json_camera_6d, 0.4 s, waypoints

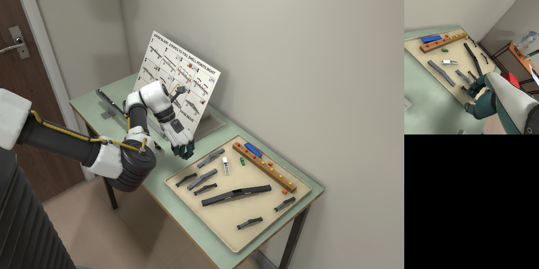R -69 58 1146, -8 70 71, 77 49 -40, 17, tips 15 30 124, 23 63 125, 6 63 125, -10 40 66, -22 39 59. Base. Camera 916, 0 -73 -68
{"arm": {"position": [-0.069, 0.058, 1.146], "rotation": [0.628, -0.512, 0.585, 0.773, 0.492, -0.399], "gripper": 0.017, "thumb": [0.015, 0.030, 0.124], "index": [0.023, 0.063, 0.125], "middle": [0.006, 0.063, 0.125], "ring": [-0.010, 0.040, 0.066], "little": [-0.022, 0.039, 0.059]}, "base": [0.000, 0.000, 0.000]}

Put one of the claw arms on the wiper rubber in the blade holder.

{"arm": {"position": [-0.054, 0.107, 1.118], "rotation": [0.782, -0.425, 0.456, 0.623, 0.536, -0.570], "gripper": 0.017, "thumb": [0.015, 0.030, 0.124], "index": [0.023, 0.063, 0.125], "middle": [0.006, 0.063, 0.125], "ring": [-0.010, 0.040, 0.066], "little": [-0.021, 0.039, 0.059]}, "base": [0.000, 0.000, 0.001]}
